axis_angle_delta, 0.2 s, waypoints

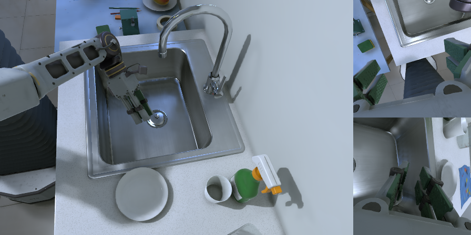R 660 -312 967, 37 -64 -68, -37 -77 52, 25. L 474 10 1203, 15 -9 -98, -1 -100 9, 112. Camera 637 -701 1629, 17 47 -87, 97 -21 7

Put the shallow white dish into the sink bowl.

right position: -2.1 -3.3 1.1; rotation: -0.43 0.76 0.48 9.4
left position: 0.0 0.0 0.0
